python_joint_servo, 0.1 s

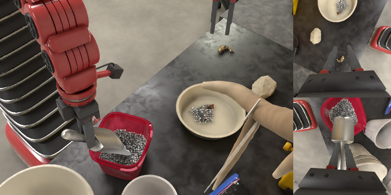R joints -42 27 27 2 4 -30 93, 689 -180 169, 4 -8 -100, 97 -25 6, 17. L joints 36 34 -6 -12 -150 18 -106, 683 354 143, 23 -29 -93, -89 -45 -9, 33. Torso joints 884. Camera 1014 -346 732, -42 46 -78, 74 67 0
right.servo_j([-0.734, 0.469, 0.476, 0.042, 0.064, -0.529, 1.618])
right.gripper.move(0.017)
left.servo_j([0.625, 0.600, -0.102, -0.202, -2.625, 0.316, -1.847])
left.gripper.move(0.033)
torso.move(0.884)

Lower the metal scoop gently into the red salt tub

right.servo_j([-0.737, 0.472, 0.479, 0.021, 0.087, -0.500, 1.611])
right.gripper.move(0.000)
